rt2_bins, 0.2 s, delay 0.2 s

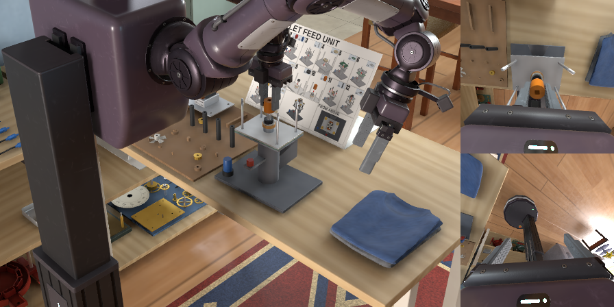R 271 -439 1208, -36 17 -92, -73 -67 16, 110. L 537 44 1015, 1 0 -100, 4 -100 0, 28. Base. Camera -638 -1048 1914, 57 61 -55, 72 -69 -1

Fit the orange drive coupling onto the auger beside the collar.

0 128 128 128 128 128 128 0 128 128 125 128 128 128 221 128 128 128
